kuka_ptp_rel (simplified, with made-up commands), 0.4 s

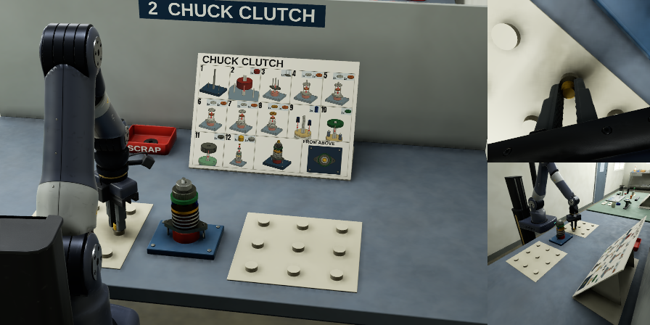R joints 1 33 103 1 43 38, 446 -4 26, 0 1 -100, -64 -77 -1, 17. Torso joints 491. Base. Camera -1091 -385 1012, 88 5 -47, 6 -100 0

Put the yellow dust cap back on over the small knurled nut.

PTP_REL {A1 1.48, A2 -6.22, A3 -1.85, A4 -0.10, A5 8.11, A6 -3.28}
GRIP(7.0)
